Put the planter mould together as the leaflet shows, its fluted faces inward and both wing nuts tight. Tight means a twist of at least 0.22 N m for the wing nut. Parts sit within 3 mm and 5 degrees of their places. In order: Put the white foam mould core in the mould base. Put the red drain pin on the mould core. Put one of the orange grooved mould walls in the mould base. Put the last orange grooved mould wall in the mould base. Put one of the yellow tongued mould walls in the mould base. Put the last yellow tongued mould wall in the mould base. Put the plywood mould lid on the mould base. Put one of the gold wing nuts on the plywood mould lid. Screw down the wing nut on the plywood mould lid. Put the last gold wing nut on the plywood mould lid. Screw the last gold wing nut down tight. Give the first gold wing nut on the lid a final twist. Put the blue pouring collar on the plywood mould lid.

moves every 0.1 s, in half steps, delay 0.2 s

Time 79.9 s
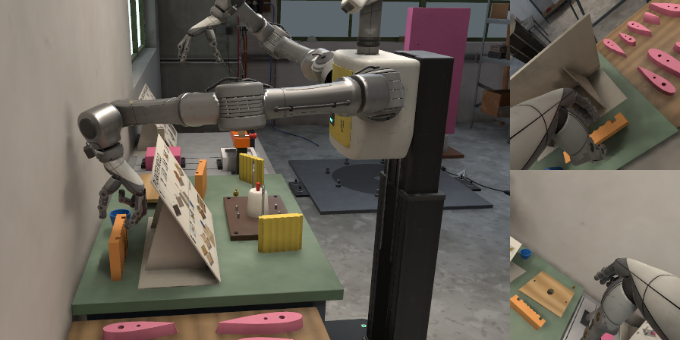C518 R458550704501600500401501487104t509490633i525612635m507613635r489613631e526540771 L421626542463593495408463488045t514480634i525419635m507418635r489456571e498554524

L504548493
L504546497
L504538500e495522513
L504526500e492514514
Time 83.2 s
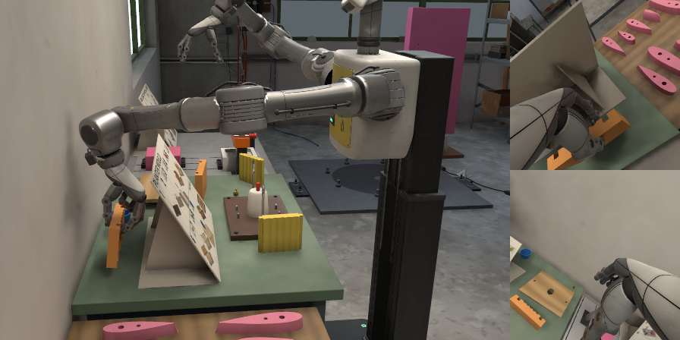C518 R459550704501600500401501487104t509490633i525612635m507613635r489613631e526540771 L422630541463593495408462488020t516468633i526432635m506432635r489455561e498556524

L505466498t502472490
L503438499t502472490
L502414501t502472490i497515495e499454506
L503398499t502472490e498444508
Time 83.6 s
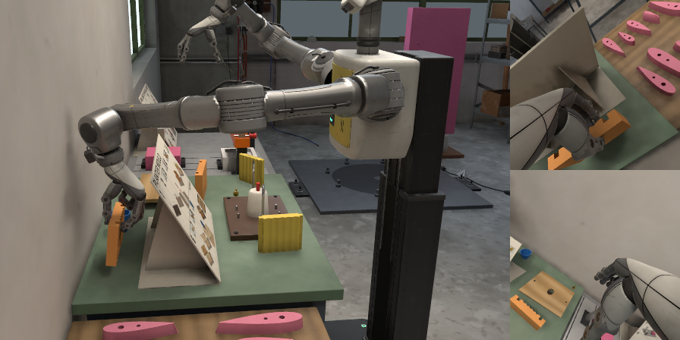C518 R458550704501600500401501487104t509490633i525612635m507613635r489613631e526540771 L422628541463593495408463488020t516468633i526432635m507432635r489454560e498555523

L503386499t502472490e499444511
L502382501t502472490e499446515
L501382503t501472490e498450521
L499384502t501472490e494450528
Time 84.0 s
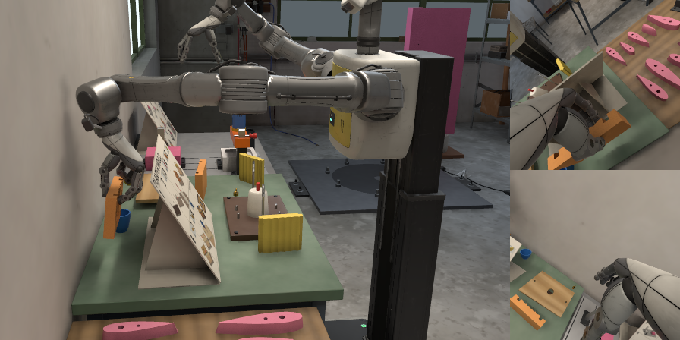C518 R458550704501600500401501487104t509490633i525612635m507613635r489613631e526540771 L422611541463593495408462488020t516468633i525432635m507432635r489454560e499544522

L504386502t501472490e496450529
L511388508t501472490e502446526
L525390520t501472490e507438520
L544402537501500498500t501472490e518430512
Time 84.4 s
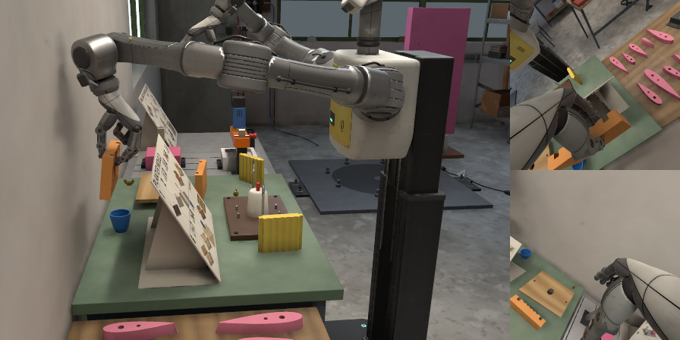C518 R458550704501600500401501487104t509490633i525612635m507613635r489613631e526540771 L421588542463593496408462488020t516468633i525432635m507432635r489454560e500533526

L562422554t501472490e526426503
L577446568500502496500t501472490e530438495
L584468577501502494500t501472490e528456490
L585488579t501472490e522474489
